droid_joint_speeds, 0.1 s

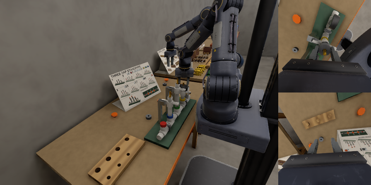R joints 9 33 -6 79 -18 64 7, 522 -361 242, -1 0 -100, 23 97 0, 44. L joints -80 49 -40 112 22 44 137, 304 -67 197, 1 -1 -100, -95 -32 -1, 39. Torso joints 595. Base. Camera 19 824 628, 53 -72 -45, -83 -55 -9

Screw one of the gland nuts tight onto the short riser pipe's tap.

[0.00, 0.00, 0.00, 0.00, 0.00, 0.00, 0.00, 0.60, 0.41, -0.17, 0.53, 0.01, -0.56, -0.12, -1.56, 0.74, 0.000, 0.000, 0.000, 0.00]
